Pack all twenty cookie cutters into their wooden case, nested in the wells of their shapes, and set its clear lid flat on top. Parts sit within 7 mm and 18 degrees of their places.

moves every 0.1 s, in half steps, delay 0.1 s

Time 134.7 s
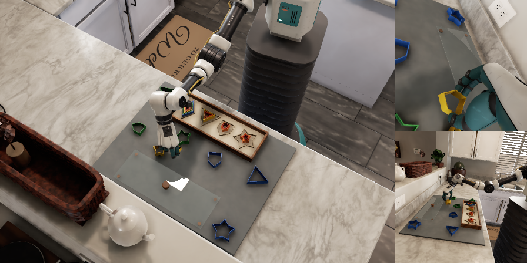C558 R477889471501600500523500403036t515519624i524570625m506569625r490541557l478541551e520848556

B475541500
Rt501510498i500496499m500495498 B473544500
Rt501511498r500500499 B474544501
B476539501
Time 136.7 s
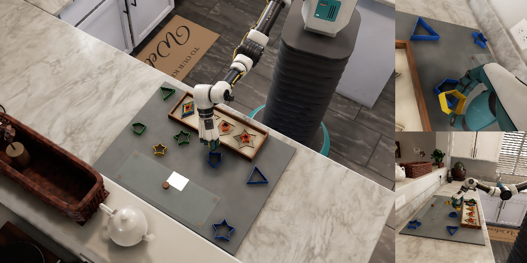C558 R516889478500600500520500402036t515519624i524570625m506570625r490543556l478542551e558851564

R518500529500560500500
R520500529500568500500
R518500531500570502500
R520502531500572502500
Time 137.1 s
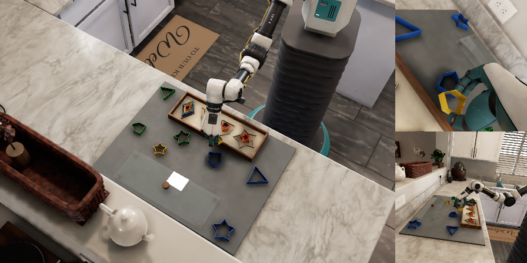C558 R519889483500600500484500401036t515519624i524570625m506570625r490543556l478542551e566863571

R520502531500572500500
R520500531500572500500
R520500531502570500500t500513498
R520502531502570500500
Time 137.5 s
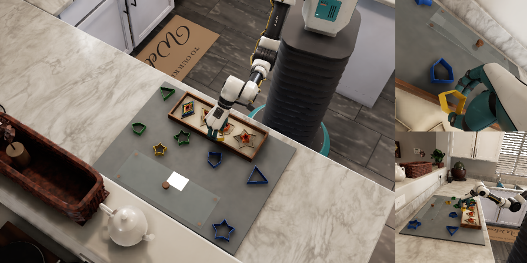C558 R523890490500600499432499427036t515519624i524570625m506570625r490543556l478542551e578869573

R519504533502572500500
R519502533502572500500
R520500531502570500500
R518500531502572500500
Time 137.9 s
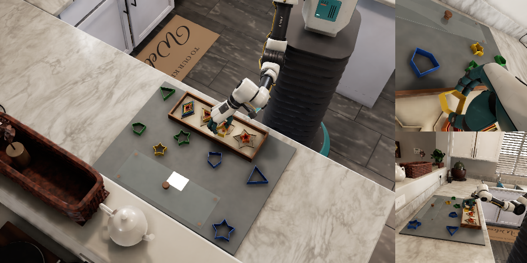C558 R526891497500600499405500469036t514519624i524570625m506570625r490543556l478542551e586870571

R518500531502572500500t501511498i499495499
R518500531502570498500
R518500529502564498500
R515500524502556500500
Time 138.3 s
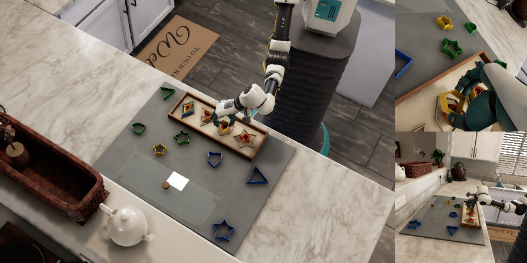C558 R529892503500600499401500513036t514519624i524570625m506570625r490543556l478542551e589867567

R511504518500542500500
R508508513500528500500t500513498
hold
hold
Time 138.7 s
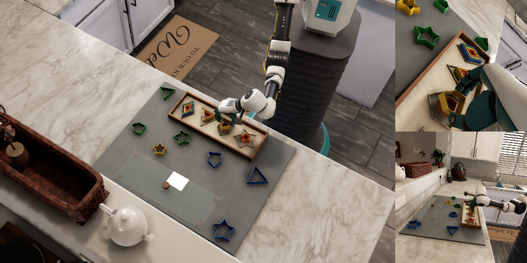C558 R531893507500600499413500549036t514519624i523570625m506570625r490543556l478542551e589865564

R504496501
hold
hold
Rt501512498
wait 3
R504504499504502499500
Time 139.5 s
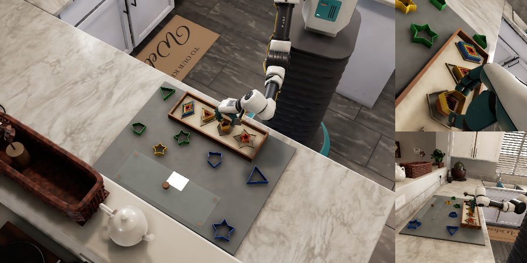C558 R531894507500600500413500550036t514519624i523570625m506570625r490543556l478542551e589864564

R505512497507502497500
R504516499504502499500
R504518501500504500500
R504518503
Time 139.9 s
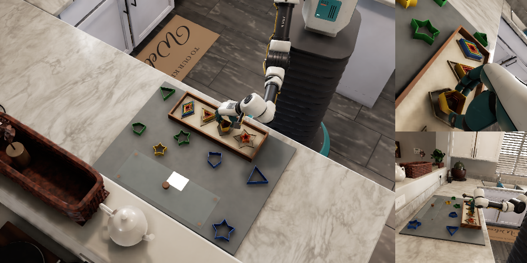C558 R532896507501600503414499551036t514519624i523570625m506570625r490543556l478542551e588863563

R502518502
R502510502
hold
hold
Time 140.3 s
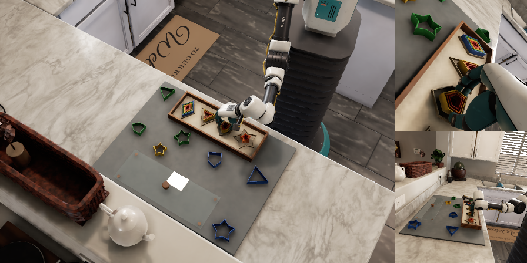C558 R532900507501600502415500552036t514519624i523570625m506570625r490543556l478542551e588864564

Rt501509499i500496499m500496499
Rt500503500i500499500m500499500
R502494500t500499500i500501500m500501500
R502490500t500497500i500503500m500503500
R502474500t500495500i500505500m500505500
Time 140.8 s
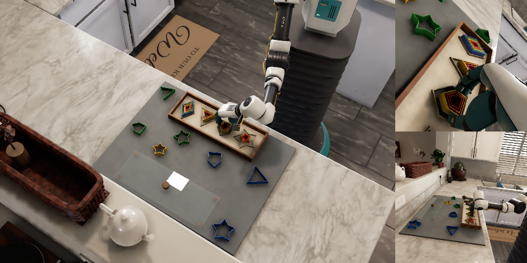C558 R532900507501600502415500552038t514518625i523571625m506571626r490543556l478542551e588864564

R501460504500498500500t501485499i500516500m500517499r500499502l501498502
R493460509498492502500t501489500i500514500m500515500r500498506l501497503
R481472519496480501500t501493500r500499504l501498506
R461486533496466501500m500503500r500499503l500499505
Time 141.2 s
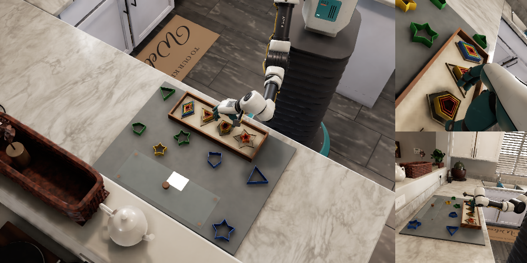C558 R530894508500600501413500549065t515506624i524586625m506586625r490541560l479539553e588864564

R443494544498452500500t500501500r500500502
R427496556500438500500l500500502
R418496560500430502500r500500502l500500502
R416496564500428502500r500500502
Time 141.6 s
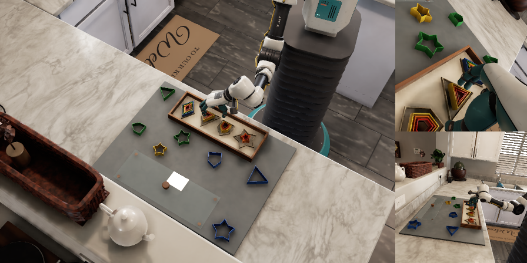C558 R517893517501600500401501514066t515506624i524587625m506587625r490541563l479539558e582872576

R416496564500426502500r500500502
R416494562500426500500r500500502
R418494560500428500500
R420496559500430500500r500499501
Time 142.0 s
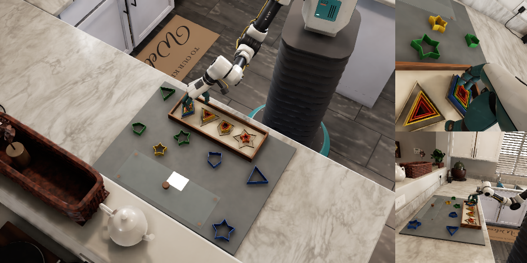C558 R499893530500600501408500462066t515506624i523587625m506587625r490541565l478539559e562876600

R424496559498432500500
R424496559498434500500
R425496557498434498500
R423498555500436498500
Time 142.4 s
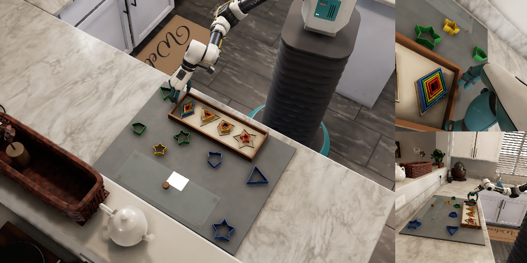C558 R485893541500600501432500426066t515506624i523587625m506587625r490540566l478539559e537861629

R425498551498442500500
R437508541498452500500
R457524530498466500500
R479528517498480500500
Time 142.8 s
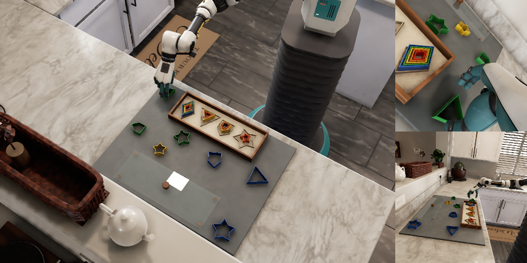C558 R469895551500600500471500404066t515506624i523587625m506587625r490540566l478539559e526843637

R493516507
hold
hold
hold
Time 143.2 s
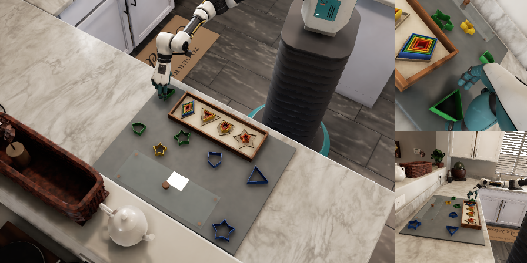C558 R467898553500600500477500403066t515506624i523587625m506587625r490540566l478539559e526844635

R502510500t500502500i500498500m500499500
R502520500502498500500t500507500i500496500m500497500r500501499l501500499
R504520501t500502500i500499500m500499500r499500500l501500500
R504510501t500506500i500497500m500496500r500500499
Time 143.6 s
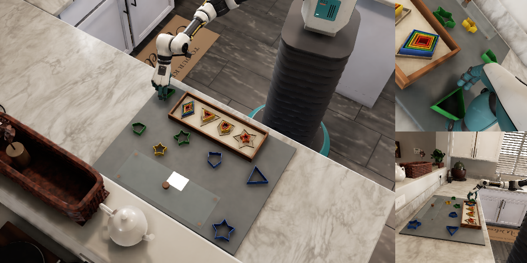C558 R467901553500600500478500403061t515510624i523584625m506586625r490540565l479539559e527845634

R502504500t500501500m500499500r500500501l500500501
Rt500499500i500499500m500498500
Rt500498500
hold
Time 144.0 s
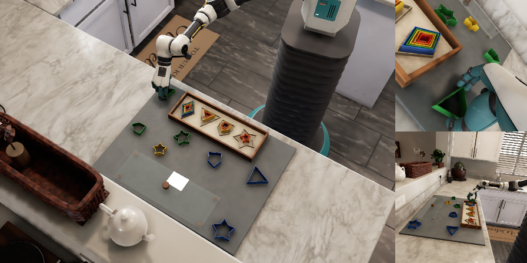C558 R466902553500600501478501403058t515511624i523583625m506584625r490540566l479539560e527847633

R504496501
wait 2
Rt500505500i500495500m500495500
R502498500
Rt500505500i500495500m500495500
R504496501i500499500m500499500
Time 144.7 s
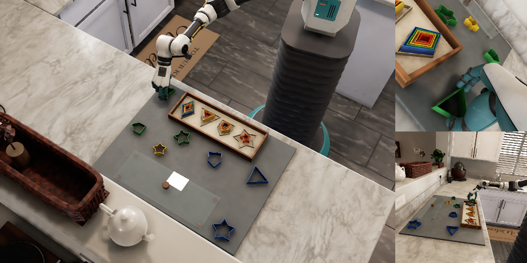C558 R467902553500600501478501403053t515513624i524580625m506580625r490540566l479539560e527847633

Rt500507499i500498500m500498499r500500498l500500498
R502492500t501512499i500496500m500496499r500500497l501500497
R502472500t501511499
R504450499t501511499i499492499m500493499r500500497l501501497
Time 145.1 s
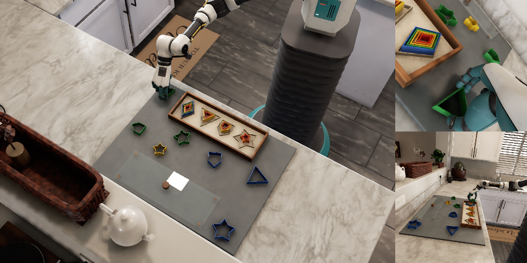C558 R467902553500600501478501403049t515515624i524580625m506579625r490540564l479539558e527847633

R513444494500502500500r500500497
R527452484500506500500t500509499l500500498
R543470470500510500500t500508499i499495499m501496499r500500497l500500498
R559486456500512500500t500506500i499496500m501497500l500500498
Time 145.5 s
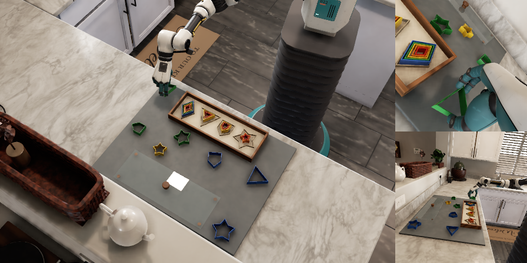C558 R469893551500600501476501403047t515516624i524578625m505578625r490540561l479540555e525841636

R575496447500514500500t500505500i499497500m501498500r500501498l500501498
R584498438500518500500t500504500i499498500
R588498436500518500500r499501500l500501501
R589496434498518500500t500503500i499498500m501498500r499501502l500500502
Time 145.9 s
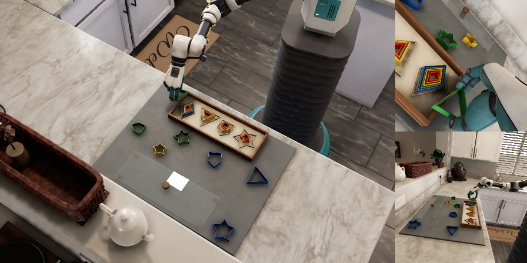C558 R483892541500600501466501406049t515515625i524578625m506578625r491541559l479540553e530851633

R586496436500518500500m501499500r500500502
R586498436500518500500r500500502l500499502
R579500443500516500500t500505499m500498499
R570502450500514500500t501506499
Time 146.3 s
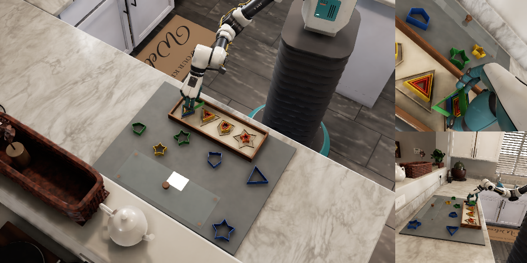C558 R498891530500600500455500411049t515514625i524578625m506579626r490541560l478540555e545868618

R550504465502510502500i499497499m500497499r500500499l501500499
R534508477502506502500
R516506490i499496500m501497500r500501498
R507502497500502500500t500507499l500501499
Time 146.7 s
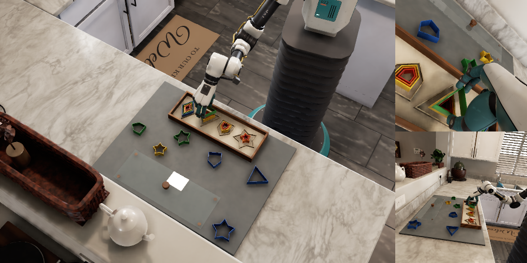C558 R512893520500600500447500415049t516515624i524578625m506578625r490541561l479540555e559876606

Rm501497500r500501498l500501499
Rl500501498
Rt500505499l500500499
R502498500t500504500i499497500m501498500
R500500498i499498499m500498499r500499501l500499501
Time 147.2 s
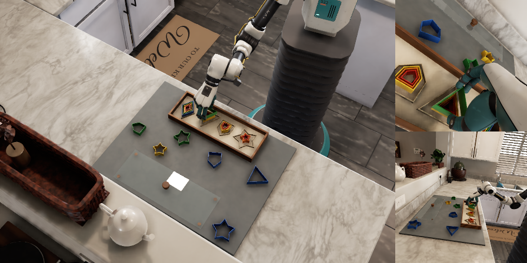C558 R512894519500600500446500416048t515515624i524578626m506579626r490542558l478541553e560876605

R500504498t500504500r500499502l501499502
R502506500t500503500
R504510501t500506500i499497500r500500502
R504514501t500508499i499496500m501497500r500501500
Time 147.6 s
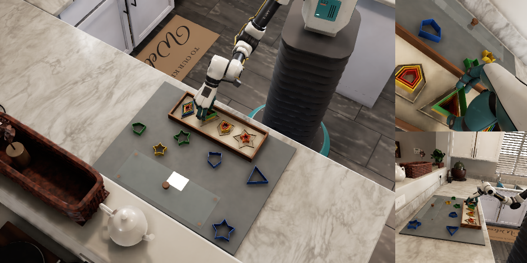C558 R512895519500600500446500416049t515515624i524579625m506578625r490541560l479540555e560876605

R504518501t500510499m501496500r500501498l500501498
R504520503t500509499
R504516501t500507499r500501497
Rt500505499i499497500m500497499
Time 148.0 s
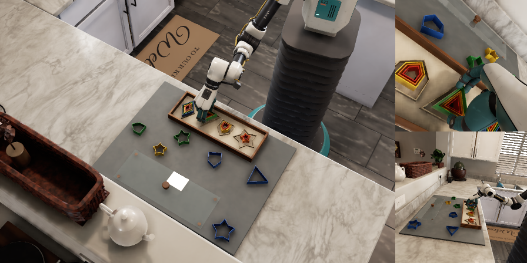C558 R512899519500600500446500416048t515516624i524579625m506579626r490542559l479541553e561877606

Rt500504500r499500500
Rt500504500i499498500m501498500r500499502l500500501
Rm501498500
Rt500504500
Rt500501500i500499500m500499500r500500499
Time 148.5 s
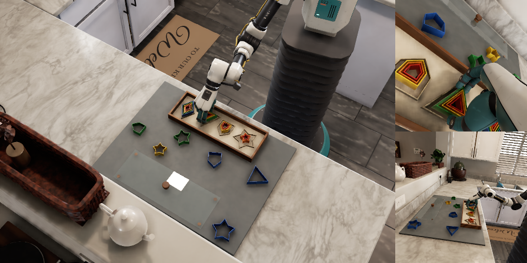C558 R512900519500600500446500416049t515515625i524578625m506578625r490542559l478541553e562877606

R502496500t500499500i500501500m500501500l500500499
Rt500497500i500503500m500503500
Rt500495500i500506500m500505500r500501499
R502494500t500486500i499516500m500516500r500500502l500500502
R502490500t500488500i499513500m500513500r500500504l500500502
R502476500i499508500l501498503
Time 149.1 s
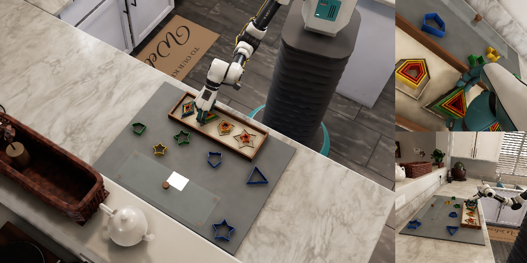C558 R512900519500600500446500416057t515511625i525583626m506583626r490542558l478541553e562877606

R504460501i500501500m501501500r499500503l501498503
R504450501i500499500l501499504
R502452500r500500502
R502468500r500500502l500500502
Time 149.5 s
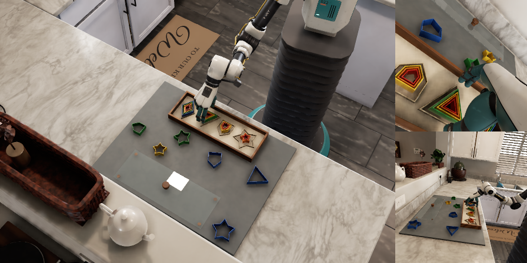C558 R512895519500600500446500416079t515500625i524594626m506594626r490542563l479539557e560876605

hold
Rr500499501
Rr500499501
hold
Rr500499501 B503499503
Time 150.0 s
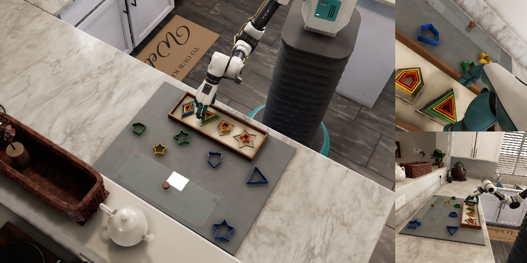C558 R512890519500600500446500416078t515500625i524593626m507593626r490541565l479539559e559875604

B511497513
B522494526
B532491537
B537490542
